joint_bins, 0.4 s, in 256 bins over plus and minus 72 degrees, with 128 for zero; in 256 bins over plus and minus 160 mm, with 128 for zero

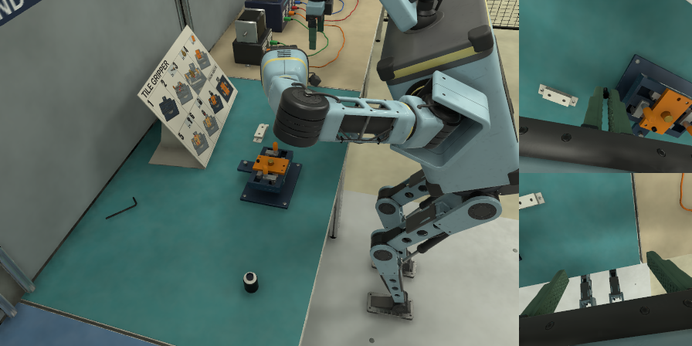R joints 139 36 -81 112 -65 103 -101, 409 -139 256, 0 0 -100, 0 -100 0, 110. L joints 141 37 -107 115 106 -80 86, 439 145 125, 0 0 -100, -20 98 0, 9. Torso joints 401. Base. Camera 176 1073 880, 26 -66 -70, -95 -30 -7

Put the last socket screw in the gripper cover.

129 128 129 127 129 129 128 255 141 147 120 145 130 128 192 0 125 128 128 128
